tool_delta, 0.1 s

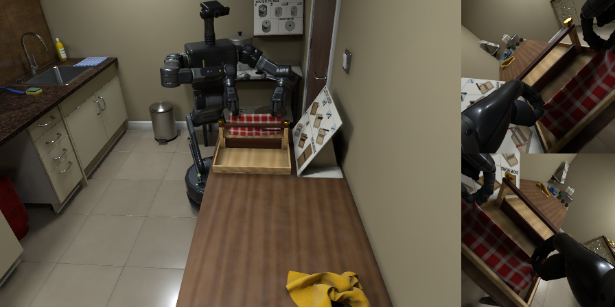R -8 708 1503, 1 99 -10, 12 -10 -99, 0, tips 17 44 122, 24 56 125, 6 55 124, -10 43 56, -22 41 51. L 198 708 1482, -3 99 -10, 31 11 94, 0, tips 16 -44 122, 24 -57 125, 6 -57 125, -10 -43 56, -22 -42 51. Base. Camera 833, -2 54 84, 100 4 0

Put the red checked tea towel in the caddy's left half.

R498507507500500500500t500509497i498493497m500495498r500500500l501499500 L499493508500500500500t500490496i498507498m499506497r500500500l500500500 B500500500
